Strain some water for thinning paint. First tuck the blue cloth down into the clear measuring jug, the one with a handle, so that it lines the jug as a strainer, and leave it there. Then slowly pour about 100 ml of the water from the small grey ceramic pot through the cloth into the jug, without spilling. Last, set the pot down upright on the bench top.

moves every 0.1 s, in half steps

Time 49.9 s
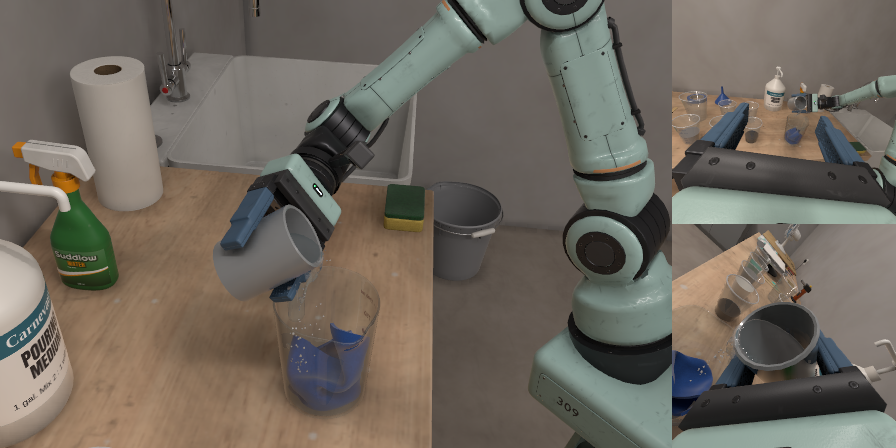C536 R481611382464523410445417500074e562552437 L574567331406507533533499594094e702578317

R502496499501500508500
R502496499500500506500
R500496500500500506500
R500498500500500506500
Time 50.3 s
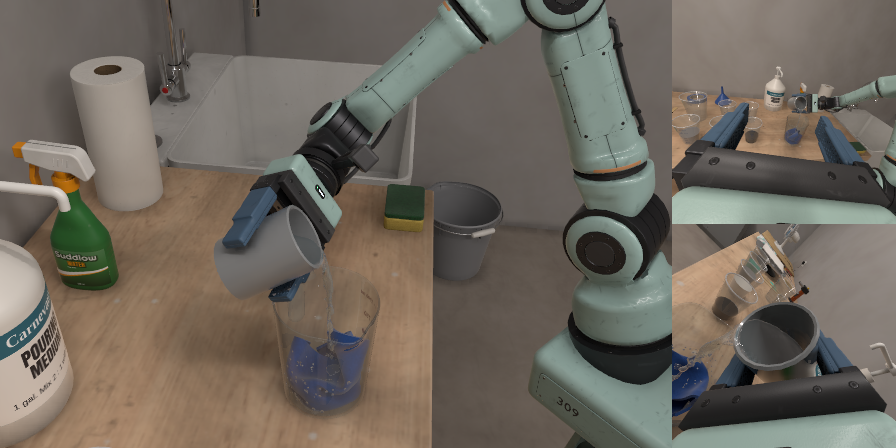C536 R482611382463522410448414500074e562552437 L574567331406507533533499594094e702578317

R500498500
R500498500500500506500
hold
R500498500500500506500
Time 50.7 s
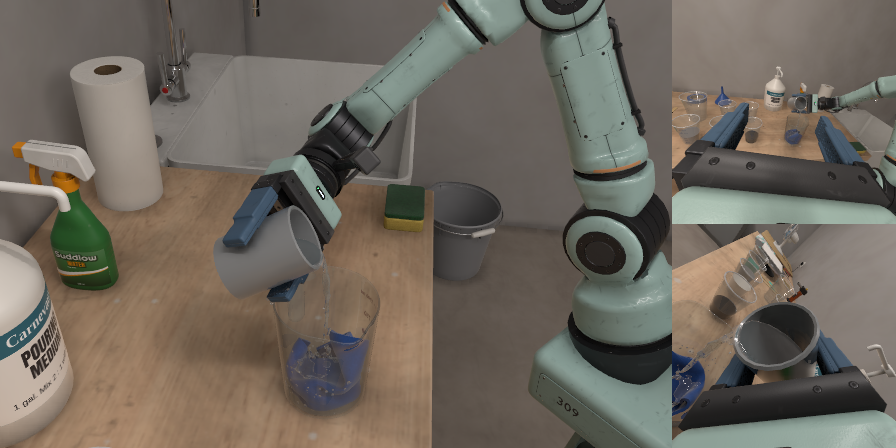C536 R481611382463521410451413500074e562552437 L574567331406507533533499594094e702578317

hold
R503498501500500506500
hold
R503498501500500506500
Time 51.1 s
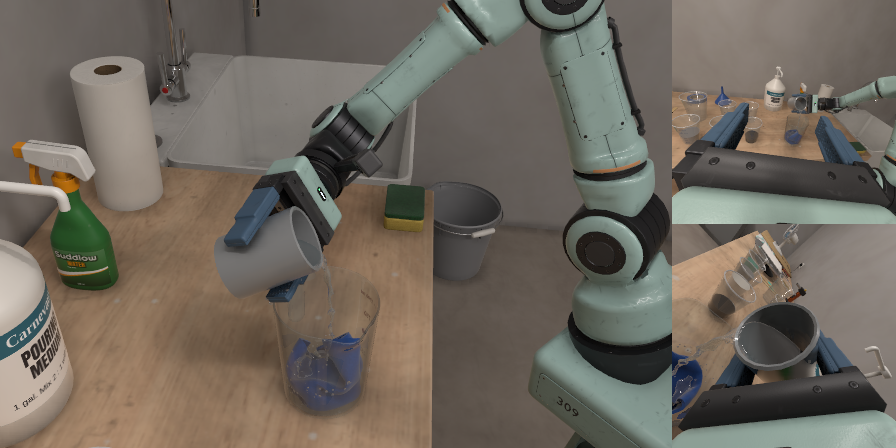C536 R482611382462520409453412500074e562552437 L574567331406507533533499594094e702578317

R500498500500500506500
R500498500500500506500
R500498500500500506500
hold
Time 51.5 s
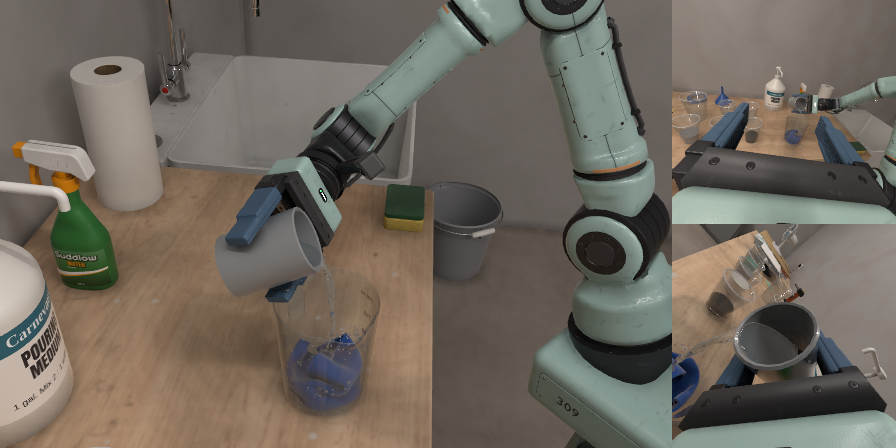C536 R482611382462519410456410500074e562552437 L574567331406507533533499594094e702578317

R500498500500500506500
hold
R500498500500500506500
R502498499500500506500
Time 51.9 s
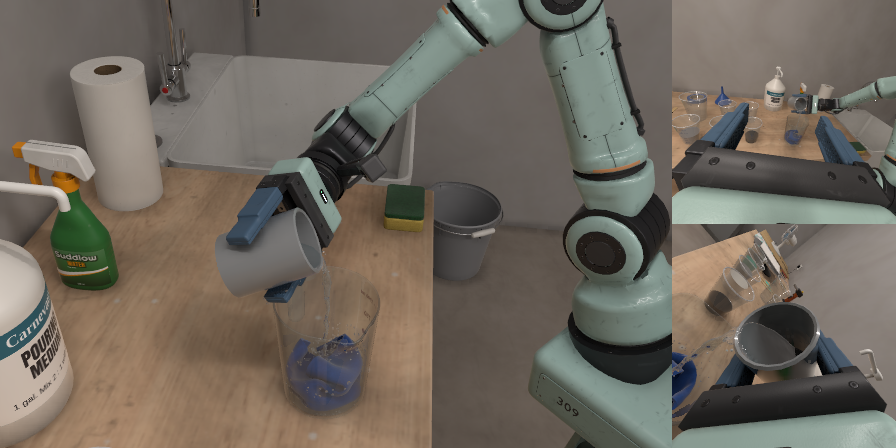C536 R482611382461517410459409500074e562552437 L574567331406507533533499594094e702578317

R503498501500500506500
R503498501500500506500
hold
R500498500500500506500
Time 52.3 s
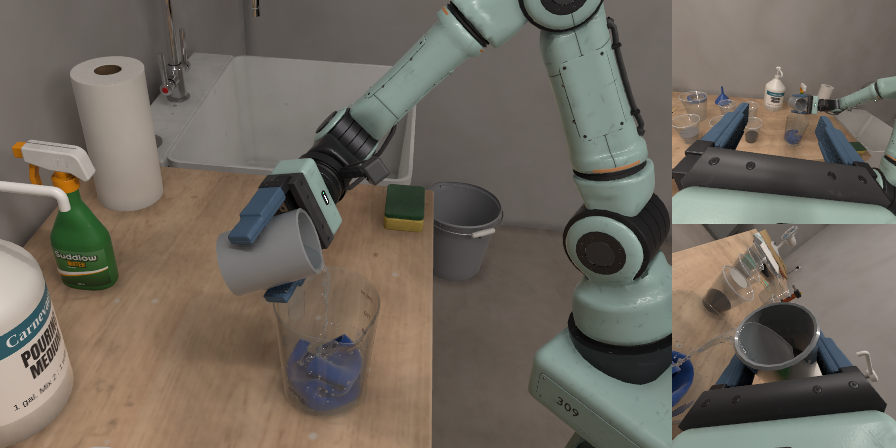C536 R482610382461516410462408500074e562552437 L574567331406507533533499594094e702578317

hold
R502496499500500506500
R502496499500500506500
R502496499500500506500
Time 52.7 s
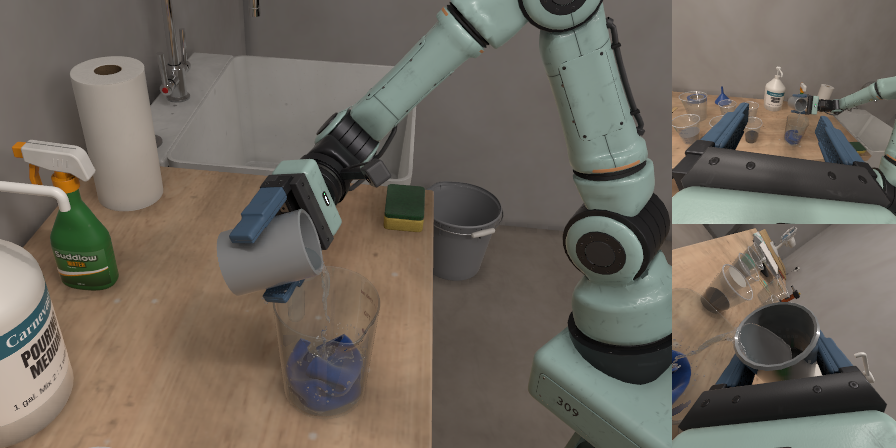C536 R482610382460515410464407500074e562552437 L574567331406507533533499594094e702578317

R500498500500500506500
R500498500500500506500
R501498502500500506500
R503498501500500506500
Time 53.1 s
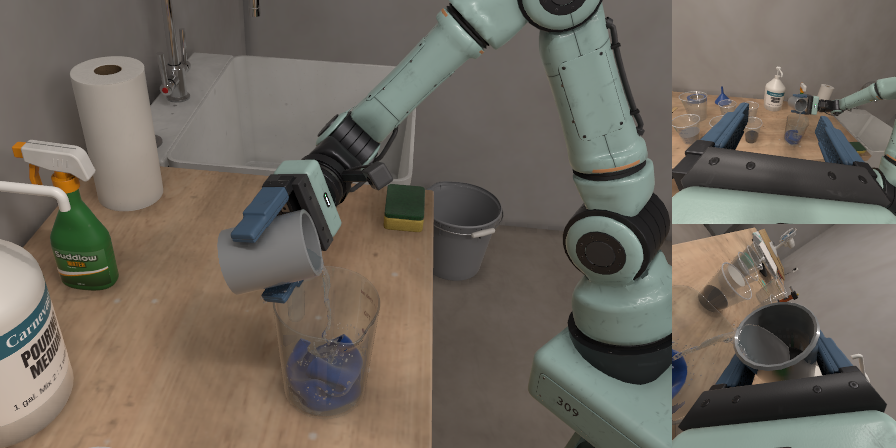C536 R482610382460514410468405500074e561552437 L574567331406507533533499594094e702578317

R503498501500500506500
R502496499500500506500
R500496500500500506500
R500496500500500506500
